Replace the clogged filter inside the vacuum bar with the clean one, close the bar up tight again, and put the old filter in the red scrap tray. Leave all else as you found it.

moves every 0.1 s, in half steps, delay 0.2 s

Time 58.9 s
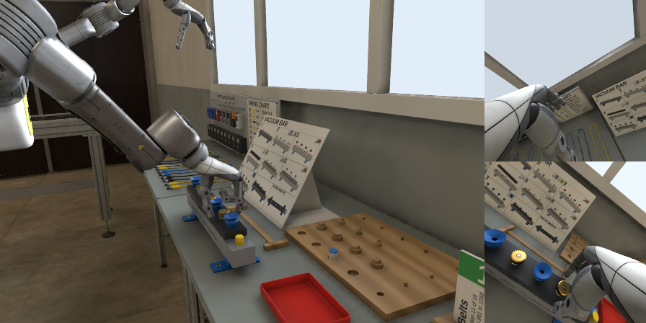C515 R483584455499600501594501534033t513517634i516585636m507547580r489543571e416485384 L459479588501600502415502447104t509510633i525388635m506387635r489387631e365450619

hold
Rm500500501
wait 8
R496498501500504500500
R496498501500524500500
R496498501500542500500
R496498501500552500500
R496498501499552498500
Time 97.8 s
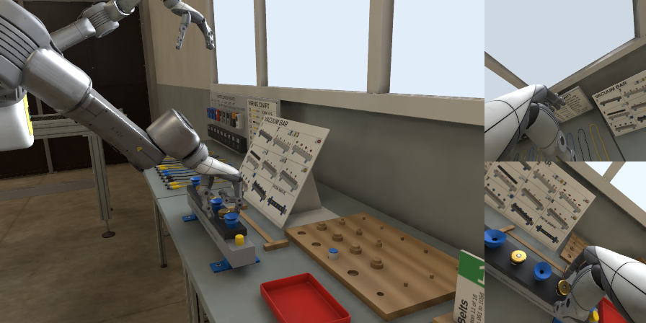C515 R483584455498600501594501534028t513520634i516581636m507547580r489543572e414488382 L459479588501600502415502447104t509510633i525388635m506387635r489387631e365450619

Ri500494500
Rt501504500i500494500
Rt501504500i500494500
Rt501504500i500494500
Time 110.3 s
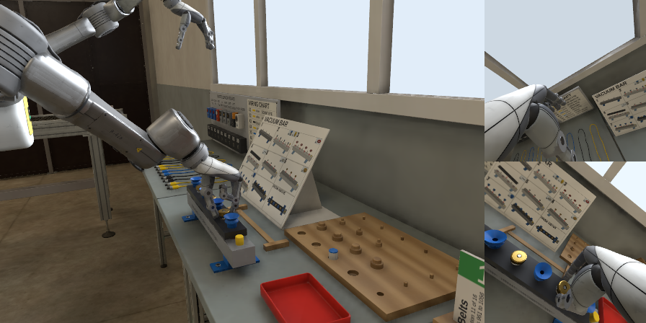C515 R483584455498600501594501534015t515529634i516571635m507548568r489546561e413491381 L459479588501600502415502447104t509510633i525388635m506387635r489387631e365450619

hold
R496496501
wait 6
R497498499500504500500
R497498499500522500500
R497498499500540500500
R497498499498550501500
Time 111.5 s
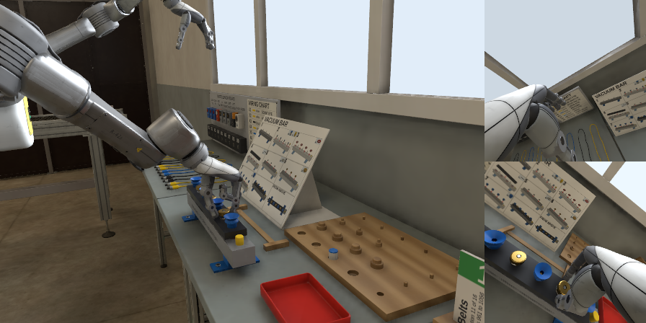C515 R483584455498600502596501528015t515528634i516571635m507548568r489546561e413492381 L459479588501600502415502447104t509510633i525388635m506387635r489387631e365450619

R496498501498552501500
R496498501498554501500
R496498501497554499500
R496498501497554499500
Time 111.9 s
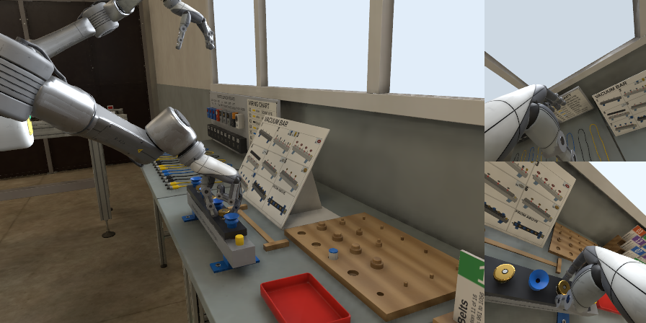C515 R483584455498600502600502492015t515528634i516572635m507548568r489546561e415503382 L459479588501600502415502447104t509510633i525388635m506387635r489387631e365450619

R496496501498554501500
R496498501498556501500
R497498502498558501500
R497498502497552499500
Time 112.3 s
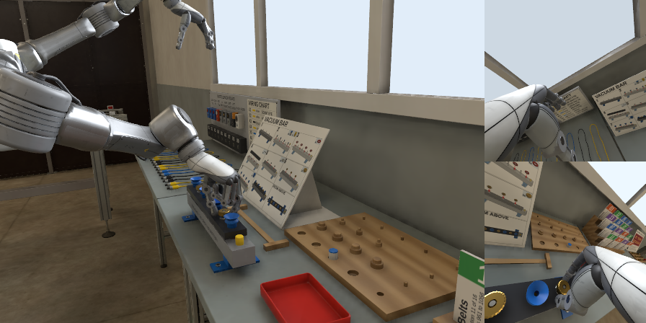C515 R483584455499600503589503455015t515528634i516572635m507548568r489546561e419516386 L459479588501600502415502447104t509510633i525388635m506387635r489387631e365450619

R497498502497530499500
hold
Ri500499499
R497496499
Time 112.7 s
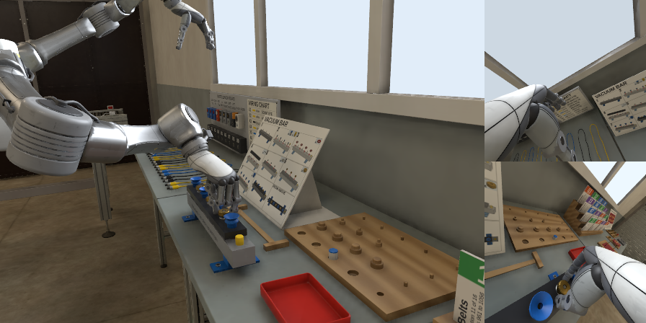C515 R483584455499600502576502436016t515528634i516572635m507548568r489546561e422524391 L460479588501600502415502447104t509510633i525388635m506387635r489387631e365450619

hold
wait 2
R497498499
hold
hold
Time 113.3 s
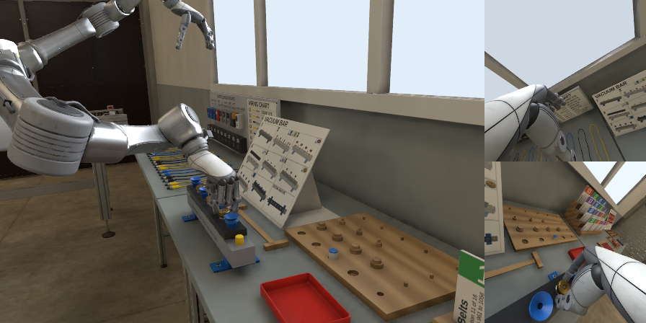C515 R483584455499600502577502436015t515528634i516572635m507548568r489546561e422523391 L459479588501600502415502447104t509510633i525388635m506387635r489387631e365450619

Rt500503500i500500501m500499513r500497511
Rt501505500i500498501
Rt501505500i500497501
Rt500500499i500495500
Rt500504499i500496499m499500500
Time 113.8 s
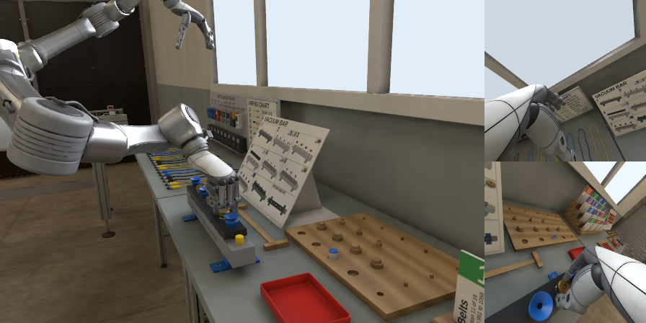C515 R483584455499600502577502436012t515531635i516572636m507547580r489543571e422523391 L459479588501600502415502447104t509510633i525388635m506387635r489387631e365450619

Rt501508498i501492498m500500497r500501498
Rt501510498i502491497r500500497
Rt501510498m500500496r500500497
Rt501510498m500500497r500500497
Rt501510498m500500497r500500497
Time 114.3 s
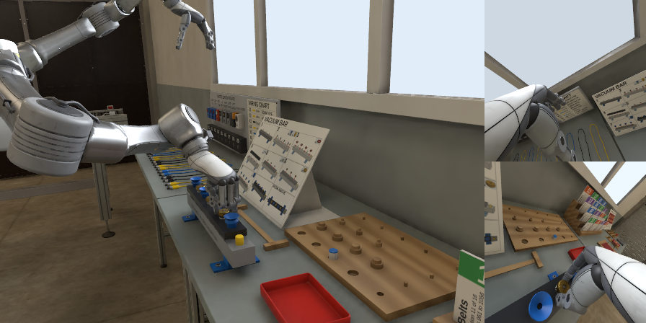C515 R483584455499600502577502436011t515531634i517570635m507547577r489543569e422523391 L459479588501600502415502447104t509510633i525388635m506387635r489387631e365450619

Rt501510498m500500497r500500497
Rt501510498m500500497r500501497
hold
Rt501510498m500500497r500501497
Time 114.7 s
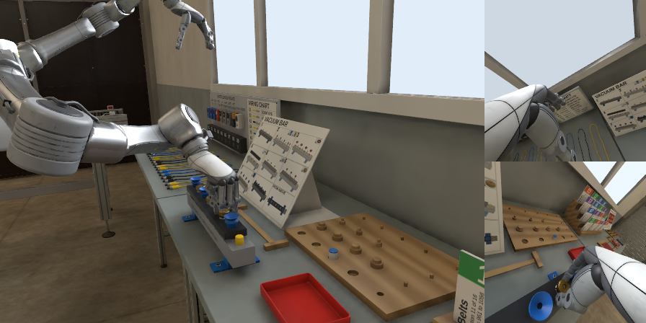C515 R483584455499600502577502436011t515532634i517570635m507547573r489544565e422523391 L459479588501600502415502447104t509510633i525388635m506387635r489387631e365450619

hold
Rt501509498m500500497r500501497
hold
Rt501509498m500501498r500501498
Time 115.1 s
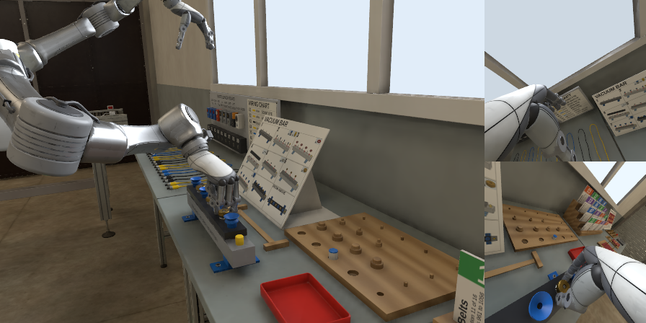C515 R483584455499600502577502436011t515532635i517570635m507547570r489545562e422523391 L459479588501600502415502447104t509510633i525388635m506387635r489387631e365450619

hold
R498496501500500500500
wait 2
R497498499500498500500
R497498499500482500500
R497496499500458500500
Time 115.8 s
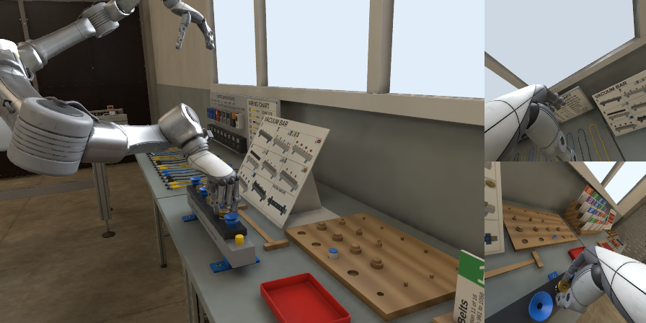C515 R483584455499600502577502436012t515531635i517570635m507548568r489546560e422523391 L459479588501600502415502447104t509510633i525388635m506387635r489387631e365450619

R497496499502444499500
R497496499502442499500
R497498499501444497500
R497498502502444499500
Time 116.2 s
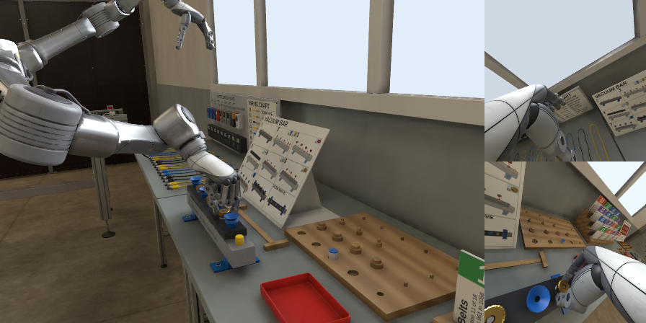C515 R483584455498600502592502460012t515531635i517570635m507548568r489546560e417514385 L459479588501600502415502447104t509510633i525388635m506387635r489387631e365450619

R497496502502444499500
R496496501502446499500
R497496499502446499500
R497496499502446499500
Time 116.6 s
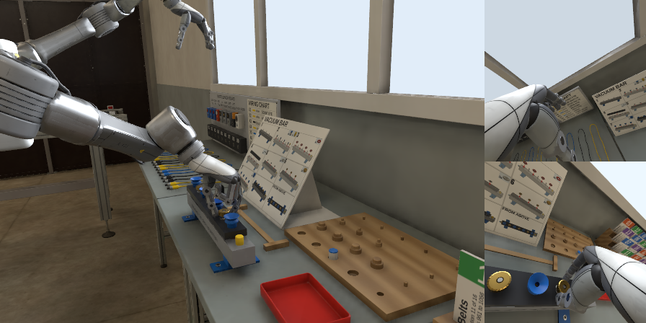C515 R483584455498600501600502499012t515531635i517570635m507548568r489546560e413502381 L459479588501600502415502447104t509510633i525388635m506387635r489387631e365450619

R497496499502454499500
R497496499502472499500
hold
hold
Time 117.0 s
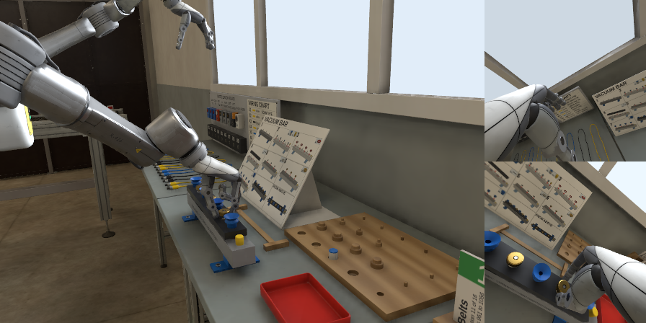C515 R483584455498600500595502532012t515531635i517570635m507548568r489546560e412493380 L459479588501600502415502447104t509510633i525388635m506387635r489387631e365450619

R496496501500500500500
hold
R497496499
hold
R497494499
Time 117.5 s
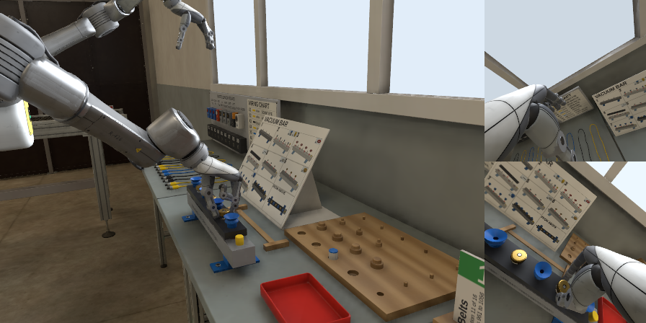C515 R483584455498600501594502535012t515531635i517570635m507548568r489546560e412493380 L459479588501600502415502447104t509510633i525388635m506387635r489387631e365450619

hold
R496492501
R496496501
hold
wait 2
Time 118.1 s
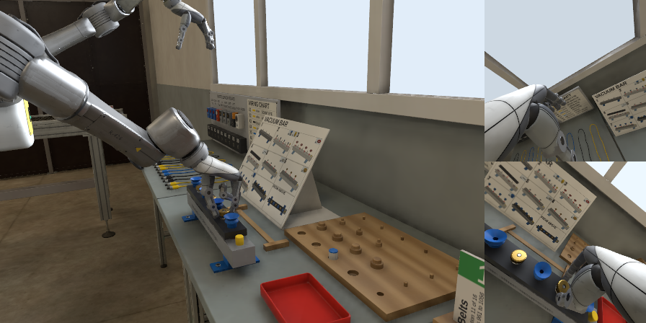C515 R483584455498600501594502535012t515531635i517570635m507548568r489546560e412493380 L459479588501600502415502447104t509510633i525388635m506387635r489387631e365450619

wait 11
R497498499
hold
hold
Rt501509498i501492498m500500499r500501500
Rt500504499i500496499
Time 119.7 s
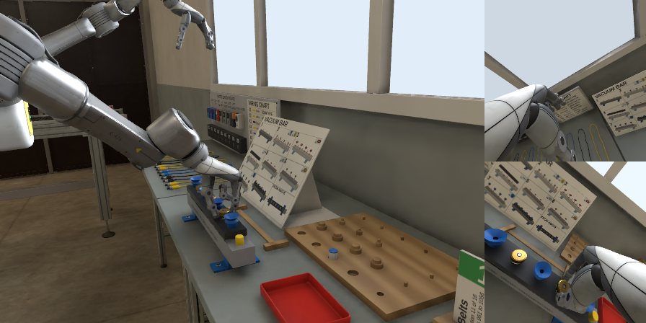C515 R483584455498600501594502535012t515531635i517570635m507548568r489547560e412493380 L459479588501600502415502447104t509510633i525388635m506387635r489387631e365450619

Rt500499500i500501500m500500501r500499500
Rm500500501r500499500
Rt500499500
Rt500499500i500501500
Rt500498500i500502500
hold
Ri500501500r500500501
Rt500499500i500499500m500499505r500499505
Ri500499500m500498508r500499506
Rm500498508r500499506
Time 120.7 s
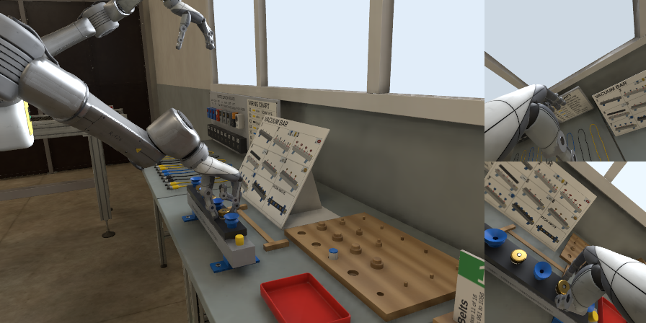C515 R483584455498600501594501535016t515528635i517574635m507548570r489545561e412493380 L459479588501600502415502447104t509510633i525388635m506387635r489387631e365450619

Rm500500505r500499506
Rm499501504r500499505
hold
hold
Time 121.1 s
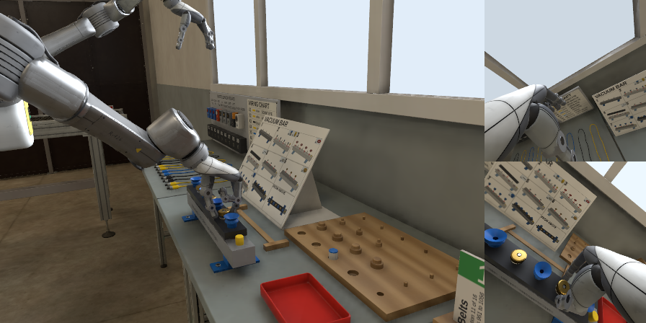C515 R483584455498600501594502535016t515528635i517573635m507547578r489544570e412493380 L459479588501600502415502447104t509510633i525388635m506387635r489387631e365450619

Rm500500501r500500501
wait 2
R496498501500506500500
R496498501500524500500
R497496499500542500500
R497496499500550500500
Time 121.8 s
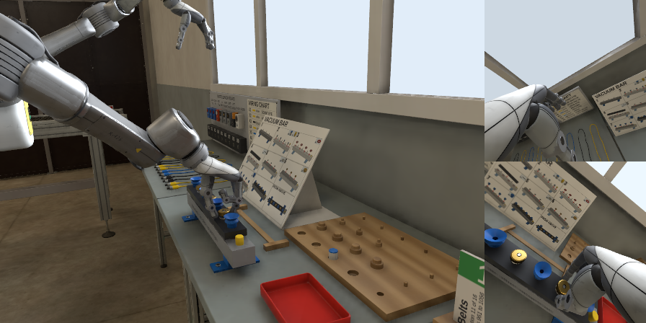C515 R483584455498600501595502531016t515528635i517573635m507547580r489544571e412495380 L459479588501600502415502447104t509510633i525388635m506387635r489387631e365450619

R497498502498552501500
R497498502498552501500
R497498502497554499500
R497498502497554499500
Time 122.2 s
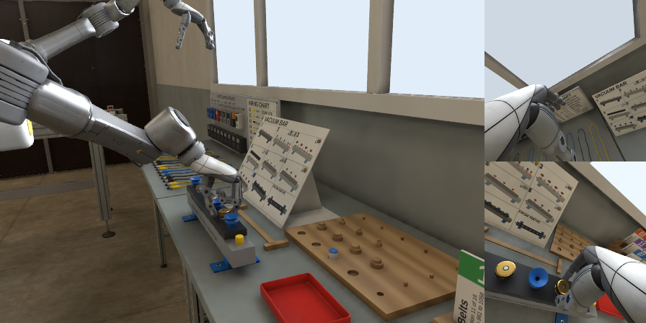C515 R483584455498600502600502497016t515528635i517573635m507547580r489544571e414506381 L459479588501600502415502447104t509510633i525388635m506387635r489387631e365450619

R497498502498556501500
R497498502498558501500
R497498502498560501500
R497498502498548501500
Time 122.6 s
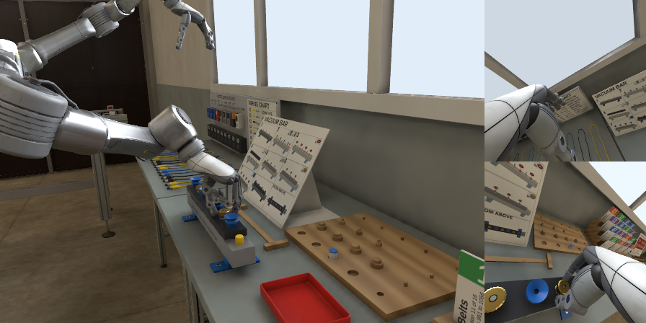C515 R483584455498600502591503459016t515528635i517573635m507547580r489544571e418519387 L459479588501600502415502447104t509510633i525388635m506387635r489387631e365450619

R498498501497526499500
hold
hold
hold
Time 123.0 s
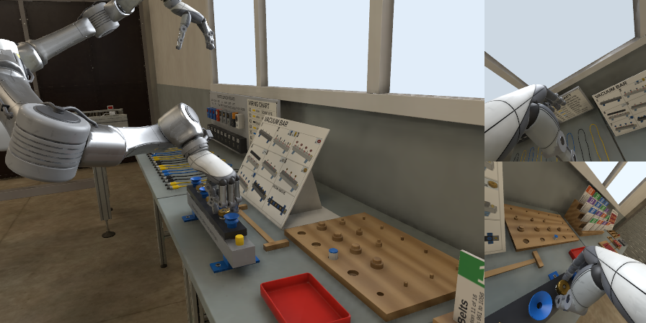C515 R483584455499600502577502436016t515528635i517573635m507547580r489544571e421526392 L460479588501600502415502447104t509510633i525388635m506387635r489387631e365450619

hold
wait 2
Rt501505500i500497500
Rt501507500i499495500
Ri500495500
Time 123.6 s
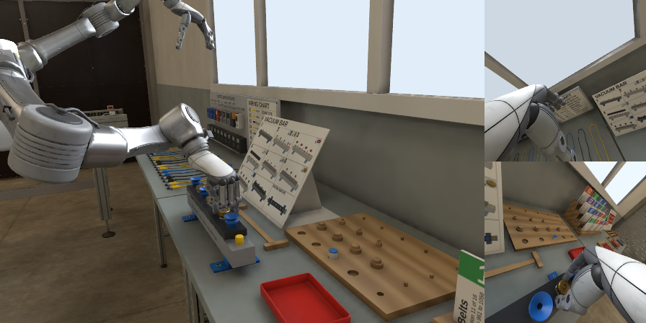C515 R483584455499600502577502436016t515528635i517573635m507547580r489544571e421526392 L459479588501600502415502447104t509510633i525388635m506387635r489387631e365450619

Rt501503499i500498499
Rt501507498i501494498m500500499r500500499
Rt501510497i501491497m500500496r500500497
Rt501510497
Rt501510497m500500497r500500497
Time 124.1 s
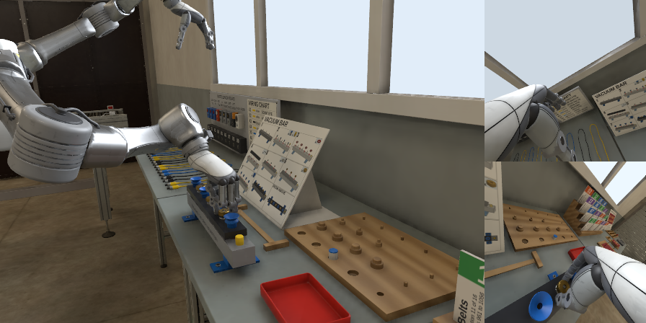C515 R483584455499600502577502436011t515531635i517570635m507547579r489544570e421526392 L459479588501600502415502447104t509510633i525388635m506387635r489387631e365450619

Rt501510497m500500497r500500497
Rt501510498m500500497r500500497
Rt501510498m500500497r500500497
Rt501510498m500500497r500501497
